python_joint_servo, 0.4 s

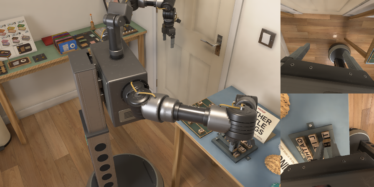R joints 103 51 -122 103 -67 4 40, 492 -394 49, 0 0 -100, -98 -19 0, 23. L joints 124 48 -121 93 -84 22 130, 524 426 225, 0 0 -100, 0 -100 0, 110. Torso joints 678. Base. Camera -189 -1001 1070, 25 73 -63, 93 -36 -4
right.servo_j([1.803, 0.882, -2.126, 1.806, -1.176, 0.062, 0.699])
right.gripper.move(0.023)
left.servo_j([2.163, 0.840, -2.119, 1.629, -1.464, 0.377, 2.272])
left.gripper.move(0.110)
torso.move(0.678)
base.move(0.000, 0.000, 0.000)

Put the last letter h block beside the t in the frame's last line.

right.servo_j([1.757, 0.877, -2.129, 1.790, -1.142, 0.024, 0.691])
right.gripper.move(0.000)
